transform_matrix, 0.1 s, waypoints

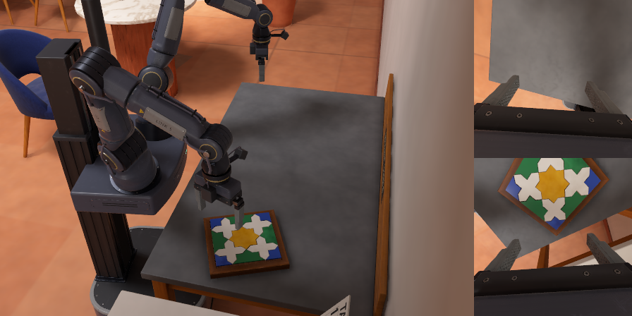R 370 -408 186, 1 -1 -100, 86 -52 1, 110. L 423 417 163, 1 1 -100, 6 -100 -1, 110. Base. Camera 530 -1277 1044, -10 79 -61, 99 10 -3
right matrix: 0.516 0.856 0.005 0.370 0.856 -0.516 -0.005 -0.408 -0.002 0.007 -1.000 0.186; gripper: 0.110
left matrix: 0.998 0.065 0.006 0.423 0.065 -0.998 0.006 0.417 0.006 -0.006 -1.000 0.163; gripper: 0.110
base: 0.000 0.000 0.000

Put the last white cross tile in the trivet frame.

right matrix: 0.517 0.856 0.007 0.364 0.856 -0.517 -0.006 -0.415 -0.001 0.009 -1.000 0.231
left matrix: 0.998 0.065 0.006 0.424 0.065 -0.998 0.006 0.417 0.007 -0.006 -1.000 0.163; gripper: 0.109
base: 0.000 0.000 0.001
